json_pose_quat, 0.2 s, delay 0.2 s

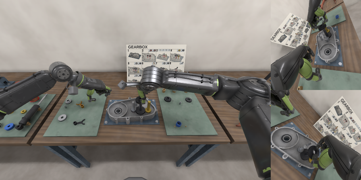R 485 -30 119, -7 -4 -100, 98 16 -8, 11, tips 17 27 106, 18 62 107, 6 45 63, -10 43 56, -22 42 51. L 488 181 120, 0 0 -100, -51 86 0, 29, tips 16 -16 107, 16 -77 108, 6 -43 74, -10 -40 66, -21 -39 59. Base. Head 0 43. Camera 106 1 542, 73 0 -68, 0 -100 0
{"right": {"position": [0.485, -0.030, 0.119], "rotation": [0.015, -0.645, -0.763, 0.041], "gripper": 0.011, "thumb": [0.017, 0.027, 0.106], "index": [0.018, 0.062, 0.107], "middle": [0.006, 0.045, 0.063], "ring": [-0.010, 0.043, 0.056], "little": [-0.022, 0.042, 0.051]}, "left": {"position": [0.488, 0.181, 0.120], "rotation": [0.001, 0.263, -0.965, 0.000], "gripper": 0.029, "thumb": [0.016, -0.016, 0.107], "index": [0.016, -0.077, 0.108], "middle": [0.006, -0.043, 0.074], "ring": [-0.010, -0.040, 0.066], "little": [-0.021, -0.039, 0.059]}, "base": [0.000, 0.000, 0.000], "head": [-0.001, 0.751]}

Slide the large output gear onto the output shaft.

{"right": {"position": [0.484, -0.030, 0.104], "rotation": [0.015, -0.645, -0.763, 0.039], "gripper": 0.000, "thumb": [0.016, 0.029, 0.104], "index": [0.019, 0.056, 0.104], "ring": [-0.011, 0.042, 0.056], "little": [-0.021, 0.042, 0.051]}, "left": {"middle": [0.006, -0.043, 0.075]}, "head": [0.001, 0.751]}
